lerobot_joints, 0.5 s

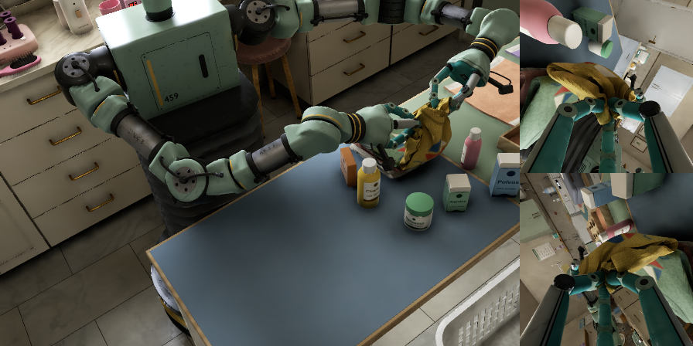R joints 67 -17 -60 70 -120 56 16, 470 378 985, 1 93 -37, -79 -22 -57, 3, tips 0 -10 143, 6 5 142, -10 2 143. L joints 46 80 -40 69 -65 105 -66, 456 467 982, 31 -88 -37, 82 5 57, 5, tips 0 11 143, 6 -6 142, -11 -2 144. Torso joints 276. Base. Camera 1124 -199 1704, -68 23 -70, 43 89 -12
{"right_j1.pos": 67.2, "right_j2.pos": -16.6, "right_j3.pos": -59.6, "right_j4.pos": 69.8, "right_j5.pos": -119.9, "right_j6.pos": 56.1, "right_j7.pos": 15.6, "right_grip.pos": 2, "right_thumb_x.pos": 0.0, "right_thumb_y.pos": -9.5, "right_thumb_z.pos": 143.2, "right_index_x.pos": 6.1, "right_index_y.pos": 4.9, "right_index_z.pos": 142.4, "right_middle_x.pos": -10.3, "right_middle_y.pos": 2.3, "right_middle_z.pos": 143.3, "left_j1.pos": 46.5, "left_j2.pos": 79.6, "left_j3.pos": -39.8, "left_j4.pos": 68.8, "left_j5.pos": -64.6, "left_j6.pos": 105.0, "left_j7.pos": -65.6, "left_grip.pos": 3, "left_thumb_x.pos": 0.0, "left_thumb_y.pos": 11.1, "left_thumb_z.pos": 143.5, "left_index_x.pos": 6.0, "left_index_y.pos": -5.9, "left_index_z.pos": 142.5, "left_middle_x.pos": -11.1, "left_middle_y.pos": -2.3, "left_middle_z.pos": 143.9, "t1.pos": 276.0, "forward.pos": 0.0, "left.pos": 0.0, "turn_left.pos": 0.0}

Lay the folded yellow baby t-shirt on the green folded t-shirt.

{"right_j1.pos": 66.4, "right_j2.pos": -15.0, "right_j3.pos": -62.7, "right_j4.pos": 74.6, "right_j5.pos": -121.6, "right_j6.pos": 54.2, "right_j7.pos": 11.1, "right_grip.pos": 11, "right_thumb_x.pos": 0.0, "right_thumb_y.pos": 9.3, "right_thumb_z.pos": 131.2, "right_index_x.pos": -16.3, "right_index_y.pos": -9.5, "right_index_z.pos": 124.3, "right_middle_x.pos": 15.6, "right_middle_y.pos": -9.4, "right_middle_z.pos": 123.7, "left_j1.pos": 40.3, "left_j2.pos": 83.4, "left_j3.pos": -39.2, "left_j4.pos": 73.0, "left_j5.pos": -58.5, "left_j6.pos": 101.0, "left_j7.pos": -76.8, "left_grip.pos": 10, "left_thumb_x.pos": 0.0, "left_thumb_y.pos": -8.0, "left_thumb_z.pos": 131.5, "left_index_x.pos": -15.5, "left_index_y.pos": 9.1, "left_index_z.pos": 124.4, "left_middle_x.pos": 16.3, "left_middle_y.pos": 9.4, "left_middle_z.pos": 123.4, "t1.pos": 276.0, "forward.pos": 0.0, "left.pos": 0.0, "turn_left.pos": 0.0}
